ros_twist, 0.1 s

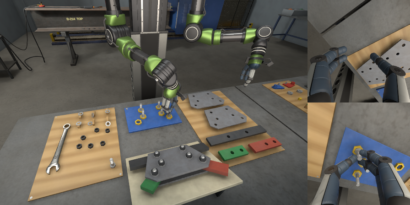R 398 -16 47, 8 -4 -100, 48 -87 8, 1, tips 0 -11 145, 12 10 147, -12 4 145. L 354 450 132, 0 0 -100, 82 -57 0, 55, tips 0 37 146, 12 -36 146, -12 -36 146. Base. Camera 890 -260 537, -74 24 -63, 28 96 4

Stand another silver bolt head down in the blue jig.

right_twist: {linear: {x: 0.000, y: 0.000, z: 0.000}, angular: {x: 0.00, y: 0.00, z: 0.00}}
right_gripper: {position: 0.004}
right_thumb: {thumb_x: 0.000, thumb_y: -0.012, thumb_z: 0.001}
right_index: {index_x: 0.000, index_y: 0.012, index_z: 0.001}
right_middle: {middle_x: 0.000, middle_y: 0.027, middle_z: 0.000}
left_twist: {linear: {x: 0.000, y: 0.000, z: 0.000}, angular: {x: 0.00, y: 0.00, z: 0.00}}
left_gripper: {position: 0.055}
left_thumb: {thumb_x: 0.000, thumb_y: 0.000, thumb_z: 0.000}
left_index: {index_x: 0.000, index_y: 0.000, index_z: 0.000}
left_middle: {middle_x: 0.000, middle_y: 0.000, middle_z: 0.000}
cmd_vel: {linear: {x: 0.000, y: 0.000}, angular: {z: 0.00}}
